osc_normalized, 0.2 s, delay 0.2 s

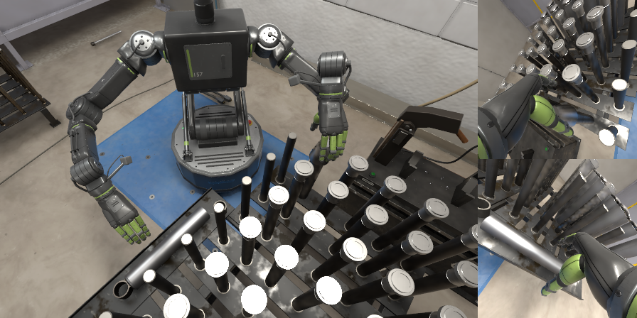R 589 -280 180, 12 1 -99, 75 66 9, 96, tips 15 -12 123, 21 106 124, 4 106 125, -13 107 122, -28 104 102. L 470 307 367, 0 0 -100, -100 0 0, 96, tips 15 12 123, 21 -106 124, 4 -106 125, -13 -107 122, -28 -104 102. Camera 912 14 963, -56 7 -82, 11 99 0

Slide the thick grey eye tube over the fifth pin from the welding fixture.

[0.033, 0.035, -0.024, 0.000, 0.000, 0.000, -0.82, 0.001, 0.046, 0.006, 0.000, -0.037, 0.006, 0.000, -0.034, 0.000, 0.000, -0.052, 0.000, 0.000, -0.037, 0.018, -0.001, -0.001, 0.045, 0.000, 0.000, 0.000, -1.00, 0.000, 0.000, 0.000, 0.000, 0.000, 0.000, 0.000, 0.000, 0.000, 0.000, 0.000, 0.000, 0.000, 0.000, 0.000]
